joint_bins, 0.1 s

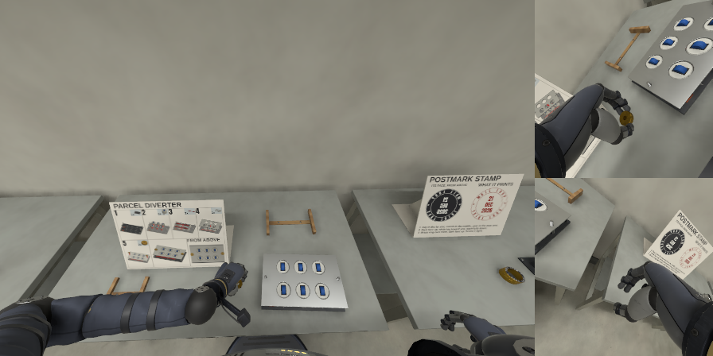R joints 36 111 -123 121 -69 -35 155, 141 -499 163, 0 0 -100, 98 -20 0, 27, tips 15 26 124, 23 67 125, 7 68 125, -10 40 66, -21 39 59. L joints 27 46 -91 124 -8 -64 72, 305 91 99, 0 0 -100, -91 42 0, 22, tips 15 -28 124, 24 -65 125, 6 -66 125, -10 -42 57, -21 -41 51. Torso joints 935. Base. Camera 131 -4 798, 70 -3 -71, -4 -100 0

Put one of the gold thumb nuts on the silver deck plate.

128 128 128 128 128 128 128 70 128 128 128 128 128 128 128 128 128 128 128 128 128 128 128 139 116 124 119 142 134 111 20 128 128 128 128 128 128 128 128 128 128 128 128 128 128 128 128 128 128 128
